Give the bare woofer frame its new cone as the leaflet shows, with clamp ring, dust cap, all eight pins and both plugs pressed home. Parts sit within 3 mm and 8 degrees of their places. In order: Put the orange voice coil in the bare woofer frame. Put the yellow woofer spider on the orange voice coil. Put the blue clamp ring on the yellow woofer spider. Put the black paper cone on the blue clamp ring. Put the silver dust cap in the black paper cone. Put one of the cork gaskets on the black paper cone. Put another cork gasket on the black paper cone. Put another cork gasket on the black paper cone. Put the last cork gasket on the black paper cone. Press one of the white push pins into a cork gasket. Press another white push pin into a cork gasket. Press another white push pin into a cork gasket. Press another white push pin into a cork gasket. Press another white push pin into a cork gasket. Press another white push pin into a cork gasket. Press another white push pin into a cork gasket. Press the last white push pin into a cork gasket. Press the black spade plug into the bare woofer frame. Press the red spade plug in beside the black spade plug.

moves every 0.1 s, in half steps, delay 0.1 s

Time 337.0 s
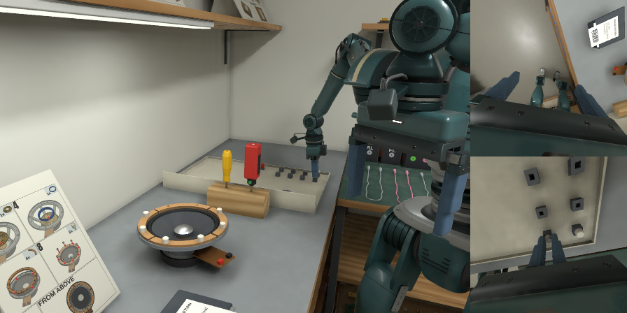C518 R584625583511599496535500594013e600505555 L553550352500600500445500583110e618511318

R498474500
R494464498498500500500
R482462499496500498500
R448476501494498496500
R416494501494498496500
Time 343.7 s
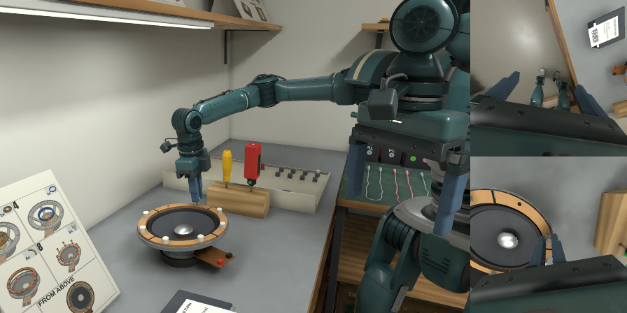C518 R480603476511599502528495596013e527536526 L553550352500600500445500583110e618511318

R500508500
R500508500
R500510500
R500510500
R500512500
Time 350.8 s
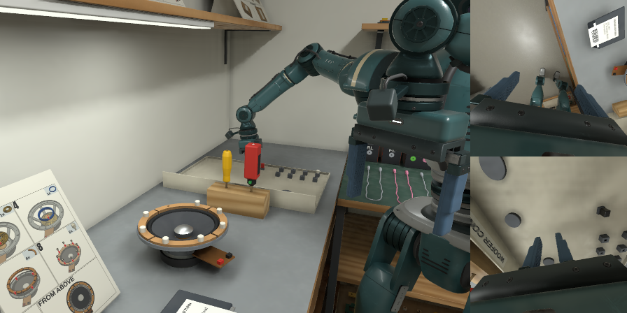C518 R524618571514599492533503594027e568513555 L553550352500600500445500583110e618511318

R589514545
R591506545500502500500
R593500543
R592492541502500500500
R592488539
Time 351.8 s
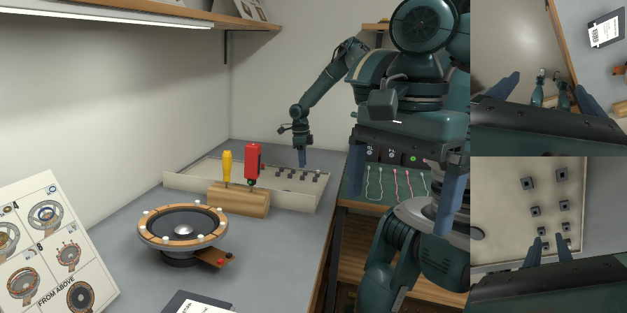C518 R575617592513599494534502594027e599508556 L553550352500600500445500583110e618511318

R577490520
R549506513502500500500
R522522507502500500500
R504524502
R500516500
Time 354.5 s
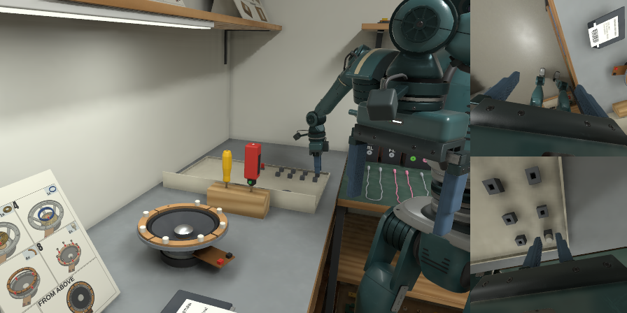C518 R590625596512599496535500594027e609514556 L553550352500600500445500583110e618511318

hold
hold
hold
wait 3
R500488500
R498474500
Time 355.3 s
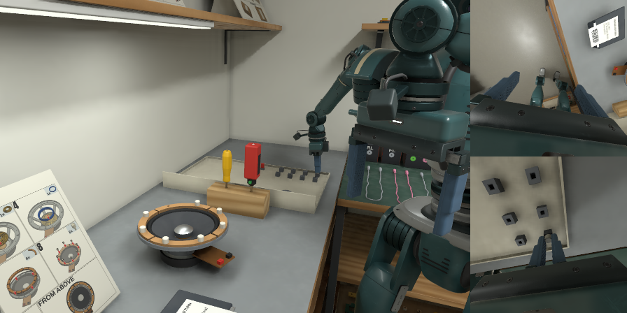C518 R590625596512599496535500594012e609513556 L553550352500600500445500583110e618511318

R492464498
R480462495500500498500
R451478487500500496500
R421496480500500496500
R407502477
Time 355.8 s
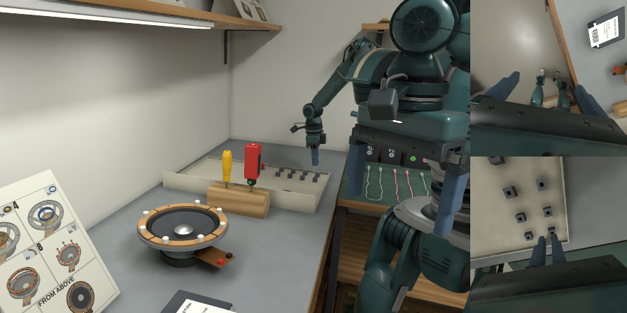C518 R584617595513599496535499594012e606507555 L553550352500600500445500583110e618511318

R406500475500500498500e430496506
R404500473500500498500
R400500469500498496500
R404500465
R408500461500496498500
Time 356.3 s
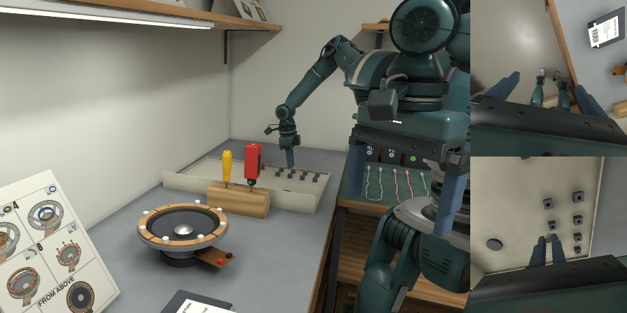C518 R558617587516599496534498594012e587507556 L553550352500600500445500583110e618511318

R408496463498492500500
R408490467498488502500
R408488467500486502500
R408486465500488502500
R410484463500488500500
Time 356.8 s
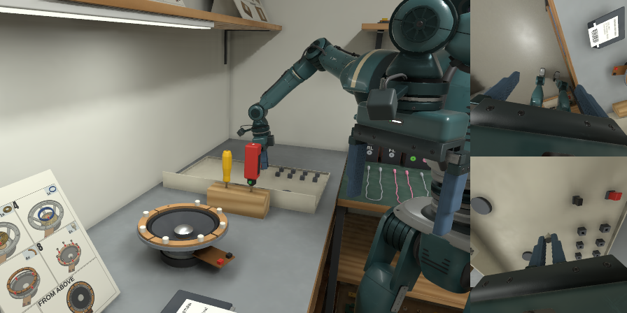C518 R532615577517599497526499597012e573510555 L553550352500600500445500583110e618511318

R412480463498488500500
R412478461498488502500
R411476457500488502500
R415476451500486502500
R417478445500486502500
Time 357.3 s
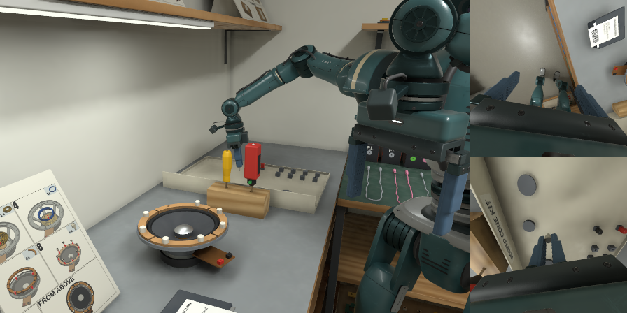C518 R507610566516599498515499599012e560515552 L553550352500600500445500583110e618511318

R420478438498488500500
R426480432498488500500
R434482424500488502500
R441484417500490502500
R451484411500494502500
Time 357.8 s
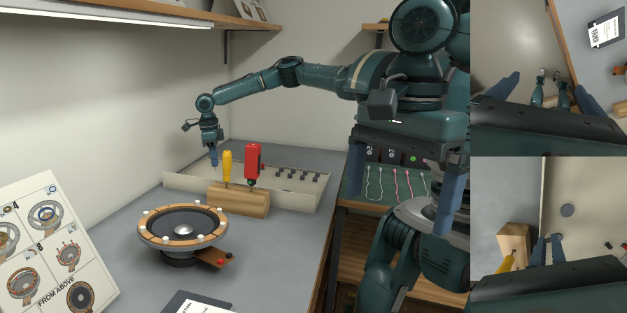C518 R486604548516599499502500600012e548523547 L553550352500600500445500583110e618511318

R457484408500496502500
R461484410
R463484412
R467484410498498502500
R469486406
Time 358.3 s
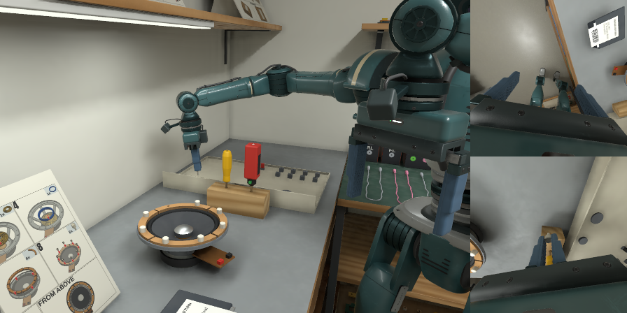C518 R474599524514599500499500600012e538530539 L553550352500600500445500583110e618511318

R471490405e460514458
R473492405500496500500
R473492405498488502500
R473498405498482502500
R475498403500478502500
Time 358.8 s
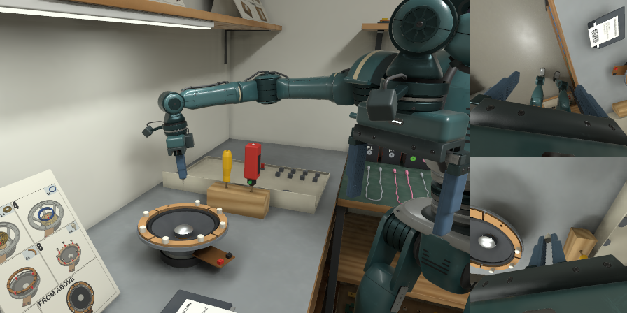C518 R466596497513599500494501600012e528534527 L553550352500600500445500583110e618512318

R477498405500474502500
R480498421500472500500
R487500441498474500500
R492512466498482502500
R497522488500492502500
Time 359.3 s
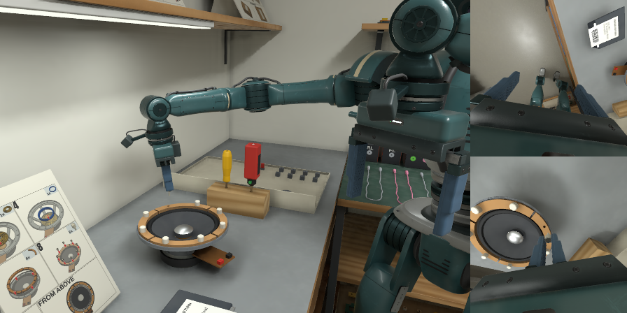C518 R461596474512599502470502595012e519537511 L553550352500600500445500583110e618512318

R500522500500498500500
R500514500
R502508500
hold
hold
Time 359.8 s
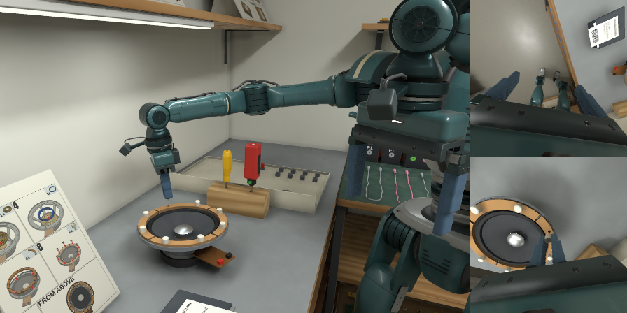C518 R460600473512599502467502594012e519539509 L553550352500600500445500583110e618512318

hold
hold
R500502502500500504500
R500504502500500506500
R502508502500500504500
R502508502500500502500
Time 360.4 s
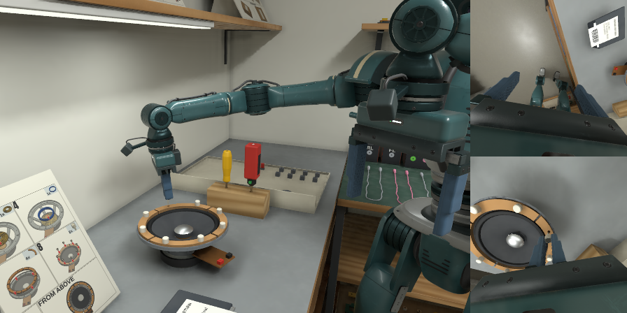C518 R460601473509600503467501594012e519539511 L553550352500600500445500583110e618512318

R502506502
hold
hold
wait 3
R498502500
R498504500
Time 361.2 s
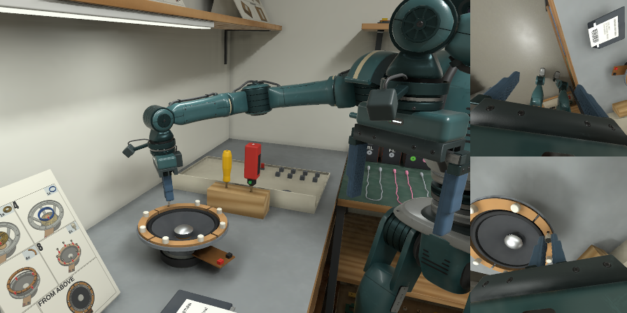C518 R461602474509600503467500594012e520540512 L553550352500600500445500583110e618512318

R500506502
R500504502
R500504500
R500506500
R500506500
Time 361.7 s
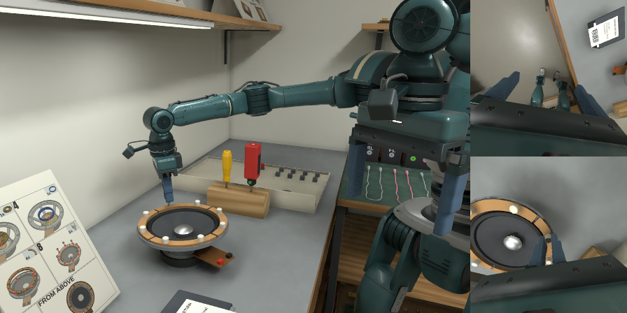C518 R461603474509600502467501594012e520540512 L553550352500600500445500583110e618512318

R500506502
R500506502
R500508502
R500510500
R500510500
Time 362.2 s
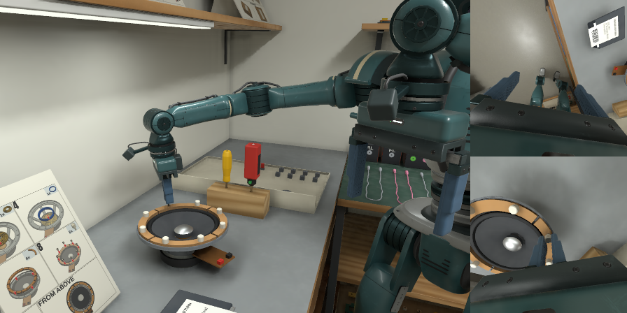C518 R461604474508600502467501594012e520540512 L553550352500600500445500583110e618512318

R500508500
R500510500
R500510500
R500512500
R500514500
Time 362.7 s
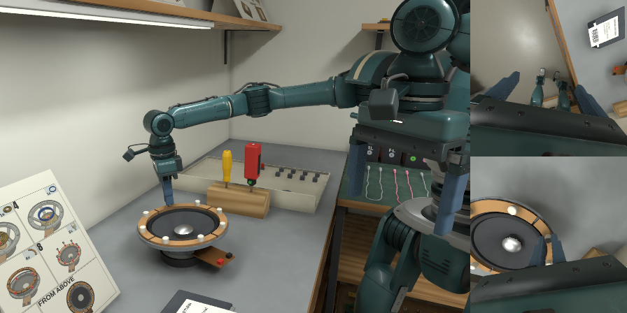C518 R461605474508600503467500594012e520541511 L553550352500600500445500583110e618512318

R500514500
R500516500
R500516500
R500516500
hold
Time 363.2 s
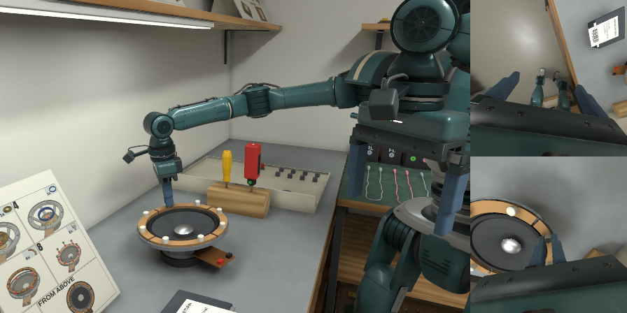C518 R461606474508600503467500594012e520541511 L553550352500600500445500583110e618512318

R500516500
hold
R498502500
hold
hold
hold
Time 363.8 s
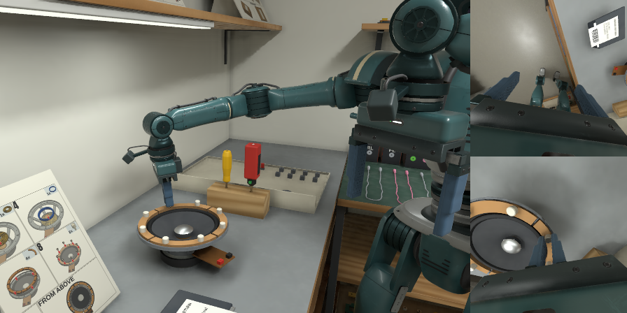C518 R461606474509600503467500594012e520541511 L553550352500600500445500583110e618512318

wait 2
R498498500
R498494500
R498490500
R498488500
R498486500
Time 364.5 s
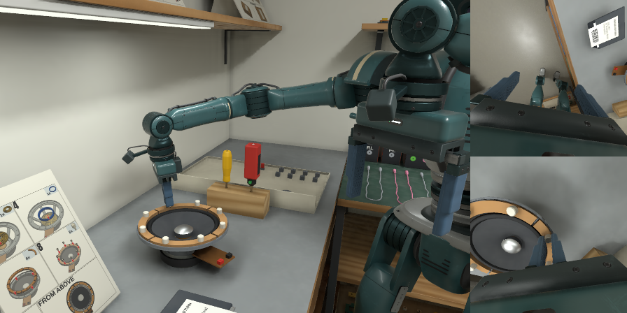C518 R461606474509600503467500594012e520541511 L553550352500600500445500583110e618512318

R498486500
R498488500
hold
R498494500
hold
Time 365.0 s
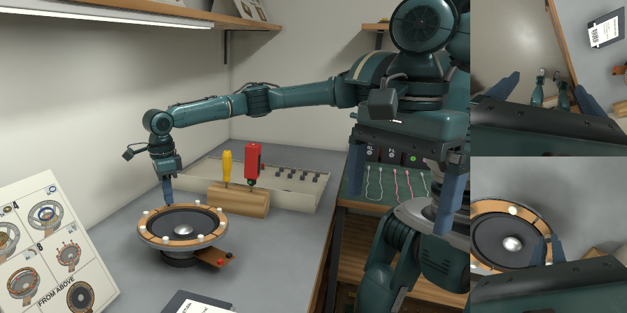C518 R461604474509600503467501594012e520541511 L553550352500600500445500583110e618512318

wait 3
R498494500
R498488500
R500486500
R500490500
R502496500
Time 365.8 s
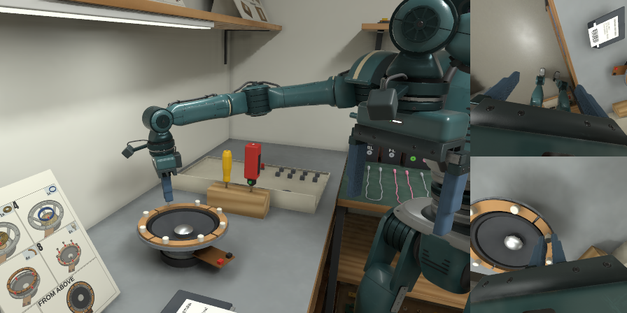C518 R460602474508600502467500594012e520540511 L553550352500600500445500583110e618512318

R500498500
R500498500
hold
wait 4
R500502500
R500504500
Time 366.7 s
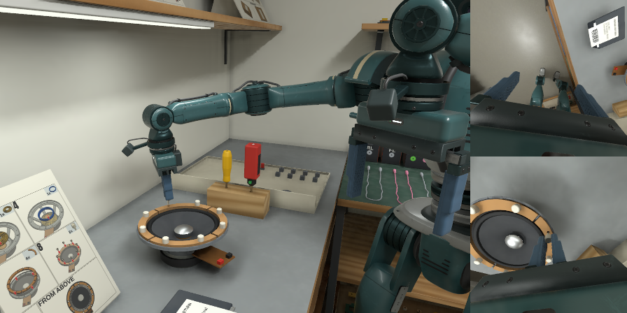C518 R461601474509600503467500594012e520540512 L553550352500600500445500583110e618512318

R500506500
R500506500
R500506500
R500506500
R500504500
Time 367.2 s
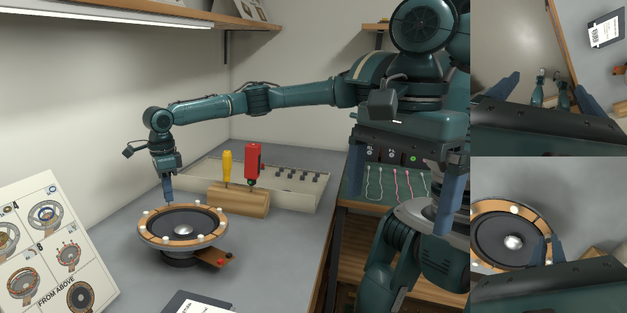C518 R461603474509600503467500594012e520540511 L553550352500600500445500583110e618512318

R500504500
R500506500
R500506500
R500508500
R500508500
